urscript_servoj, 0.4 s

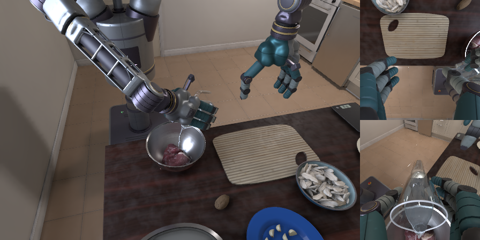R joints -2 82 24 58 2 63 -21, 678 287 970, -42 63 -65, 83 56 1, 102, tips 0 -68 232, 37 46 234, 0 61 234, -37 53 234. L joints 13 42 -20 78 -6 53 67, 722 552 1065, 0 0 -100, 0 -100 0, 144, tips 0 88 232, 37 -86 234, 0 -85 235, -37 -85 235. Torso joints 230. Camera 1345 48 1597, -70 16 -70, 23 97 0
servoj([-0.0299, 1.4293, 0.4275, 1.0123, 0.0371, 1.1016, -0.3610]) # right
rq_move(127) # right
set_thumb([0.000, -0.068, 0.232]) # right
set_index([0.037, 0.046, 0.234]) # right
set_middle([0.000, 0.061, 0.234]) # right
set_ring([-0.037, 0.053, 0.234]) # right
servoj([0.2186, 0.7338, -0.3480, 1.3569, -0.1035, 0.9175, 1.1624]) # left
rq_move(72) # left
set_thumb([0.000, 0.088, 0.232]) # left
set_index([0.037, -0.086, 0.234]) # left
set_middle([0.000, -0.085, 0.235]) # left
set_ring([-0.037, -0.085, 0.235]) # left
set_torso([0.230])

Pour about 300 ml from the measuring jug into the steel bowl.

servoj([-0.0053, 1.4620, 0.4494, 0.9681, 0.0560, 1.1487, -0.3902]) # right
rq_move(146) # right
set_thumb([0.000, -0.046, 0.229]) # right
set_index([0.037, 0.036, 0.232]) # right
set_middle([0.000, 0.050, 0.233]) # right
set_ring([-0.037, 0.038, 0.231]) # right
rq_move(71) # left
set_index([0.037, -0.085, 0.235]) # left
set_ring([-0.037, -0.086, 0.235]) # left
